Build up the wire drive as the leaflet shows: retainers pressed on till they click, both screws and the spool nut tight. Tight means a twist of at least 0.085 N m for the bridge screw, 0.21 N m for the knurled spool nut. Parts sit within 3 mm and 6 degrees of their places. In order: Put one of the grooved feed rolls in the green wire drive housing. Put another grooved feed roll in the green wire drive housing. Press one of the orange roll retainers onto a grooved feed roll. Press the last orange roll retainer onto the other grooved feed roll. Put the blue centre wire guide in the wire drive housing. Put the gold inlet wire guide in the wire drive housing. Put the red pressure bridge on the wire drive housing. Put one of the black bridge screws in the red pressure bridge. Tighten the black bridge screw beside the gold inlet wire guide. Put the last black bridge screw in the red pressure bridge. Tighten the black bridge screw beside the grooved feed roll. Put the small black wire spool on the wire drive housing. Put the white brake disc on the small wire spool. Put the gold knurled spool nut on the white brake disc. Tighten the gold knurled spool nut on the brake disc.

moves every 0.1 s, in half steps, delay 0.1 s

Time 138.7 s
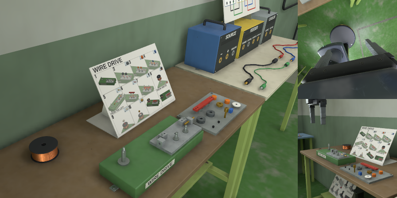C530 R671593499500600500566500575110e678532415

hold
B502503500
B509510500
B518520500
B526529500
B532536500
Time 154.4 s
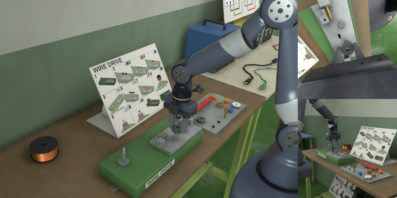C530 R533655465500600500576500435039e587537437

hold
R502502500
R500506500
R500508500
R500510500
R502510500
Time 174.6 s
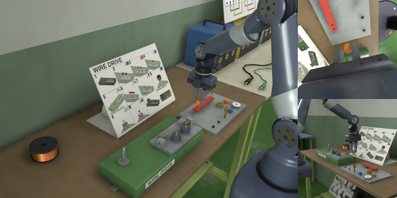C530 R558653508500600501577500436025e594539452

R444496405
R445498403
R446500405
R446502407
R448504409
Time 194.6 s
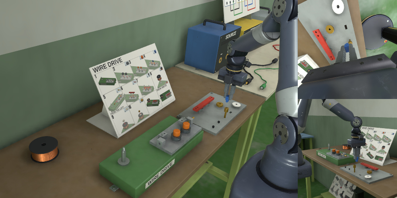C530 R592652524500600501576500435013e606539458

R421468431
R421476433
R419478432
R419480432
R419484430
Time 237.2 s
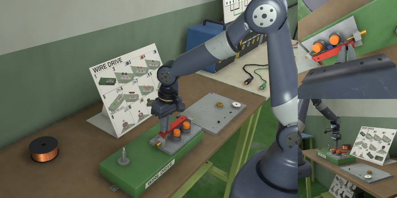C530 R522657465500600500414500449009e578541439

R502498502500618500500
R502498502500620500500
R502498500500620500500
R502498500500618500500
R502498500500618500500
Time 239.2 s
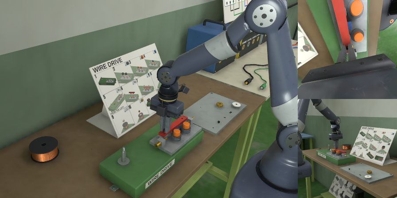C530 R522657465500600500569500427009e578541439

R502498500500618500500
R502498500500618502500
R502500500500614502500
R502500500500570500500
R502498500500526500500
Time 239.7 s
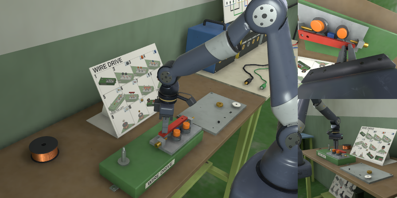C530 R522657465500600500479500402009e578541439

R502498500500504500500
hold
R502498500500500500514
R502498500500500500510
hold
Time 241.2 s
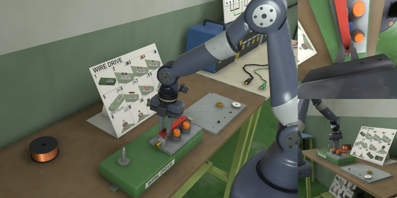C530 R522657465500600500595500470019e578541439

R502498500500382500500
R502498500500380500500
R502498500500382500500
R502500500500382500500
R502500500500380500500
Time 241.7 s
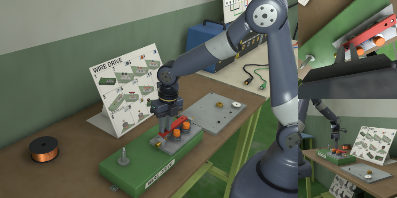C530 R522657465500600500569500572019e578540439

R502500500500378500500
R502498500500380500500
R502498500500380500500
R500498500500380500500
R500500500500380500500
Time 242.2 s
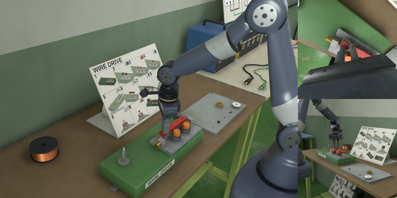C530 R522657466500600500465500594019e578541439

R502500500502378500500
R502498500502380500500
R502498500500382500500
R502498500500382500500
R502500500500380500500
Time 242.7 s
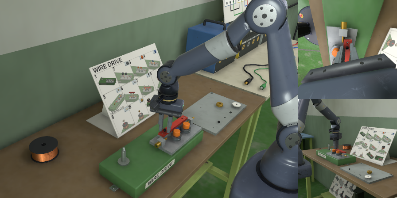C530 R522657466500600500400500509019e578541439

R502498500500378500500
R502498500500378500500
R502498500500390500482
R502500500500430500500
R502500500500474500500
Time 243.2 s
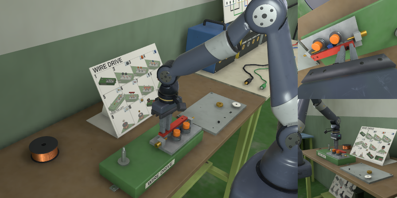C530 R522657465500600500437500422010e578541439

hold
R502500500500508502500
R502500500500550502500
R502500500500596500500
R502500500500616500500
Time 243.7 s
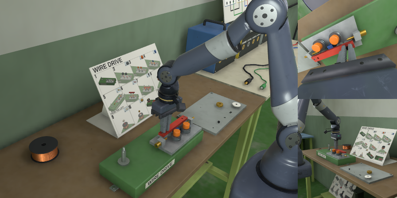C530 R522657465500600500414500449009e578540439

R502500500500618500500
R502500500500620500500
R502500500500620500500
R502500500500618500500
R502500500500620500500
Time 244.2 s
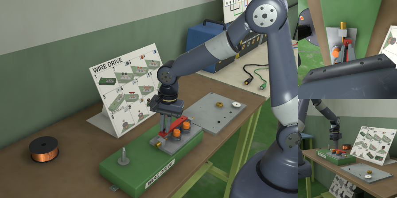C530 R522657465500600500416500555009e578540439

R502500500500620500500
R502500500500618502500
R502500500500618502500
R502500500500618500500
R502500500498620500500
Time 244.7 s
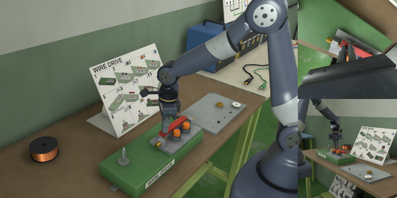C530 R522657465500600501513499599009e578540439

R502500500500620500500
R502500500500622500500
R502500500500620502500
R502500500500620502500
R502500500500620500500
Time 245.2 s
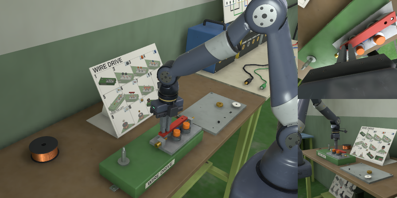C530 R522657465500600500595500531009e578541439

R502500500500620500500
R502500500500620502500
R502500500500620502500
R502500500500618500500
R502500500500620500500
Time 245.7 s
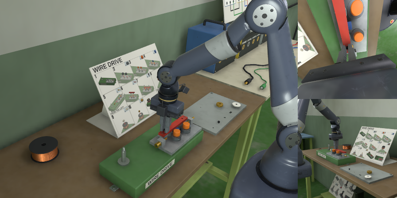C530 R522657465500600500569500428009e578541439

R502500500500620500500
R502500500500620500500
R502500500500612500500
R502500500500570500500
hold
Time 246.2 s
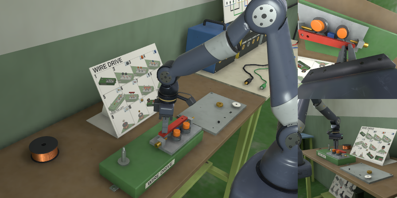C530 R522657465500600500479500402009e578541439

hold
R502500500500500500500
hold
R502500500500500500514
R502500500500500500509
hold
R502498500
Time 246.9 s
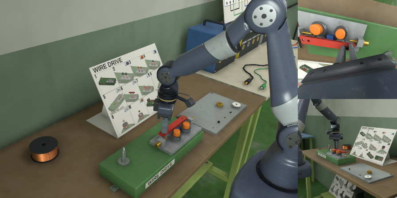C530 R522657465500600500478500403018e578541439

R502498500500492502500
R502498500500450502500
R502498500500406500500
R502498500500386500500
R502500500500380500500
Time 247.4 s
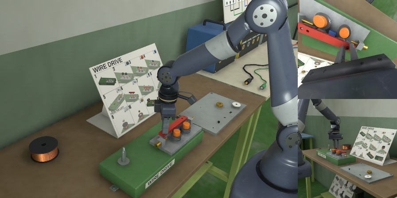C530 R522657465500600500524500403018e578541439

R502500500500380500500
R502498500500380500500
R502498500500378500500
R502498502500380500500
R502500500500380500500
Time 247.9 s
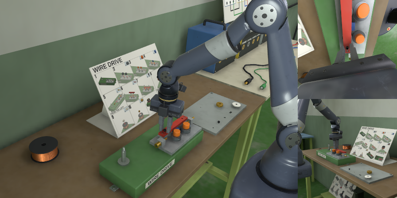C530 R522657465500600500598500481018e578541439

R502500500500382500500
R502498500500382500500
R500498500500380500500
R502498500500380500500
R502500500500380500500
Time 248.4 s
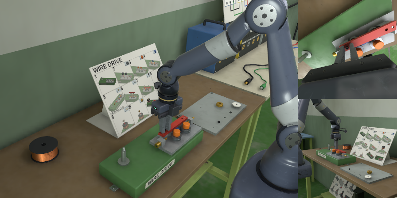C530 R522657466500600500560500580018e578541439

R502500500500382500500
R502498500500380500500
R502498500500380500500
R502498500500380500500
R502500500500380500500
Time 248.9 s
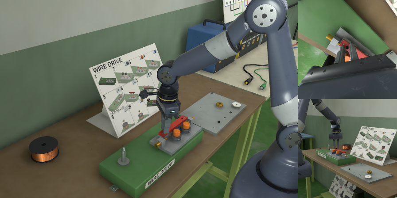C530 R522657466500600500454500589018e578541439

R502500500500380500500
R502500500500380500500
R502498500500380500500
R502498500500380502500
R502498500500382502500
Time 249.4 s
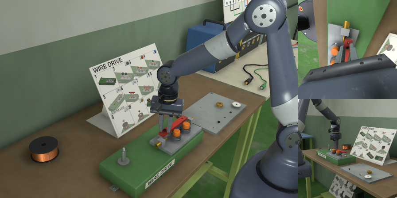C530 R522657466500600500400500497018e578541439

R502498500500380500500
R502498500502386500482
R500500500500428500500
R502500500500476500500
hold
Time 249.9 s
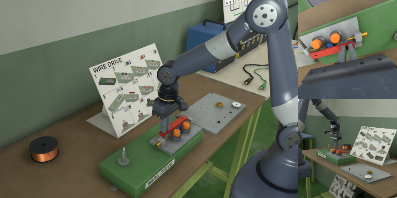C530 R522657465500600500438500421009e578541439

R502500500500508500500
R502500500500550500500
R502500500500596500500
R502500500500614500500
R502500500500618500500
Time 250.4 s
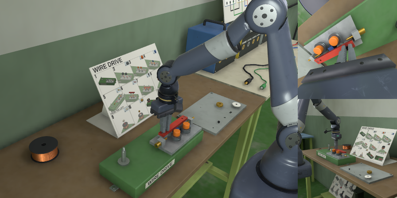C530 R522657465500600500409500458009e578541439

R502500500500620500500
R502500500500620500500
R502500500500618500500
R502500500500620500500
R502500500500622500500
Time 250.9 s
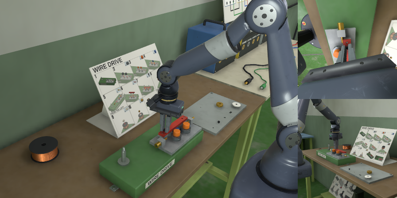C530 R522657465500600500423500564009e578541439

R502500500500620502500
R502500500500618502500
R502500500500618500500
R502500500500620500500
R502500500500620500500
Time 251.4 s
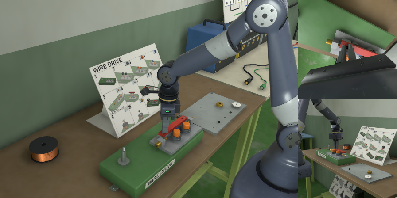C530 R522657465500600500524500597009e578540439

R502500500500620500500
R502500500500618500500
R502500500500620500500
R502500500500620500500
R502500500500620500500
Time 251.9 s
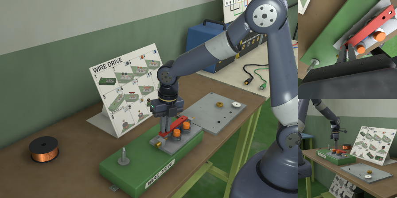C530 R522657465500600500598500520009e578541439

R502500500500620502500
R502500500500620502500
R502500500500620500500
R502500500500620500500
R502500500500618500500
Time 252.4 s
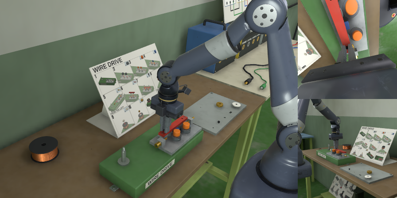C530 R522657465500600500561500420009e578541439

R502500500500620500500
R502500500500610500500
R502500500500570500500
R502500500500526500500
hold
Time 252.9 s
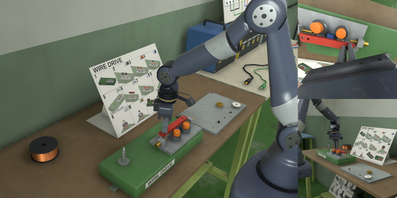C530 R522657465500600500478500402009e578541439

hold
R502500500500498500514
R502500500500500500509
hold
hold
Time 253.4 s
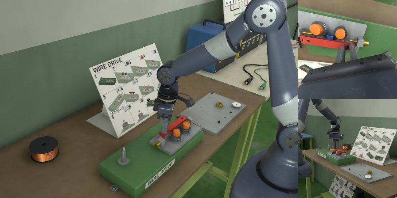C530 R522657465500600500477500403018e578541439

R502498500500490502500
R502498500500450502500
R502498500500406500500
R502500500500384500500
R502500500500380500500
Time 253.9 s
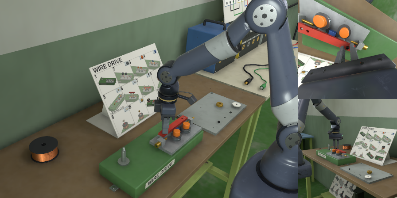C530 R522657465500600500525500403018e578541439

R502498500500380500500
R502498500500378500500
R502498500500382500500
R502498500500382500500
R502498500500380500500
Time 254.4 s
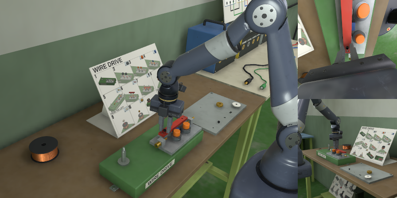C530 R522657465500600500598500480018e578541439

R502500500500380500500
R502500500500382500500
R502500500500380500500
R502498500500382500500
R502498500500380500500
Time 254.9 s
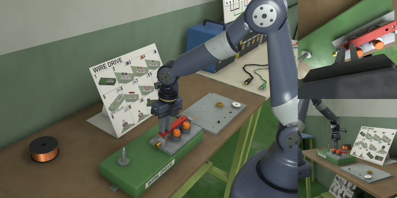C530 R522657465500600500560500580018e578541439

R502498500500380500500
R502500500500382500500
R502500500500382500500
R502500500500382500500
R502498500500380500500
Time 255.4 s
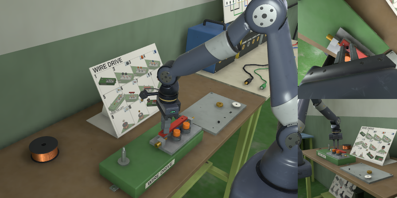C530 R522657466500600500453500589018e578541439

R502498500500382500500
R502498500500380500500
R502498500500380500500
R502498500500380500500
R502500500500380502500
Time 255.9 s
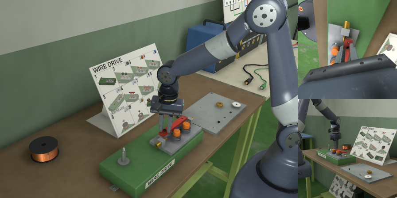C530 R522657466500600500400500497018e578541439

R500500500500380502500
R502498500500388500482
R502498500500430500500
hold
hold
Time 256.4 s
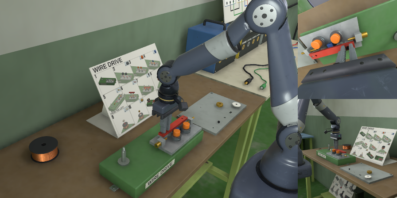C530 R522657465500600500438500421009e578541439

R502500500502508500500
R502500500502550500500
R502500500500594500500
R502500502500616500500
R502500502500618500500
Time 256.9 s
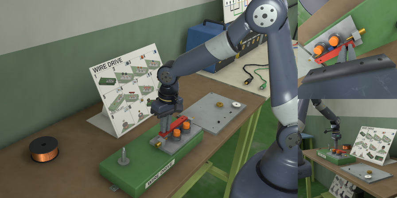C530 R522657465500600500409500458009e578541439

R502500502500618500500
R502500502500618502500
R502500502500620502500
R502500502500618500500
R504500500500622500500
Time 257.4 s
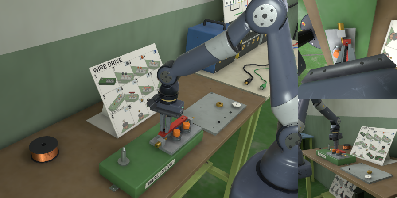C530 R522657465500600500423500564009e578541439

R504500500500620500500
R504500500500618500500
R504500500500618500500
R504500500498620500500
R504500500498620500500
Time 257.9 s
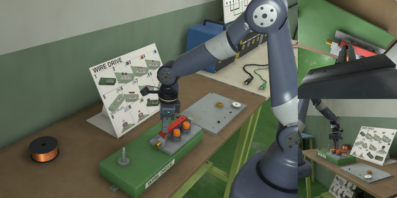C530 R522657465500600500524500597009e578540439

R504500500500620500500
R504500500500618500500
R504500500500618500500
R504500500500618500500
R504500500500618500500
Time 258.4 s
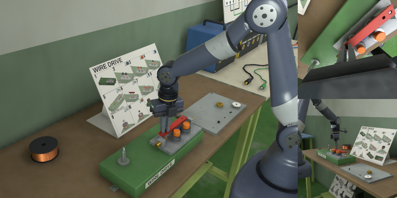C530 R522657465500600500598500520009e578541439

R504500500500620500500
R502500500500620500500
R502500500500620500500
R502498500500618502500
R504498500500620502500
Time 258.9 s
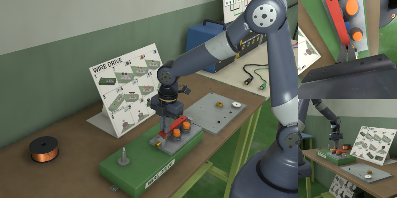C530 R522657465500600500560500420009e578541439

R504498500500620500500
R502500500500612500500
R502500500500570500500
R502498500500526500500
hold
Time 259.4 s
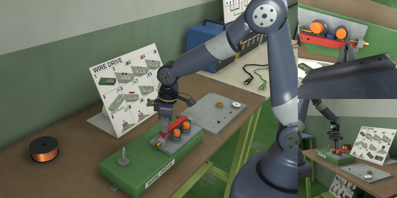C530 R522657465500600500478500402009e578541439

hold
R502498500500498500514
R502498500500500500510
hold
R502500500
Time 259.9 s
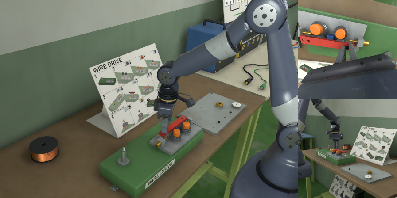C530 R522657465500600500477500403022e578541439

hold
hold
hold
hold
R502498500500490500500
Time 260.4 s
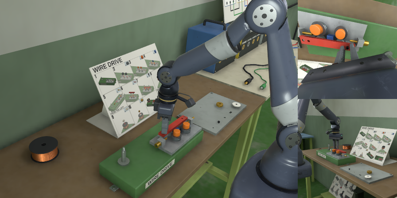C530 R522657465500600500477500403019e578541439

R502498500500450500500
R502498500500406500500
R502498500500386500500
R502498500500380500500
R502500500500382500500
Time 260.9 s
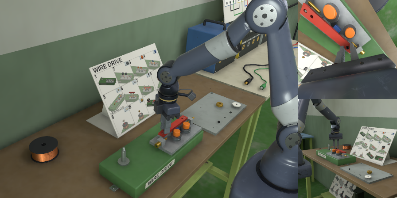C530 R522657465500600500556500417019e578540439

R502500500500382500500
R502498500500382500500
R502498500500382500500
R502498500500380500500
R502498500500380500500
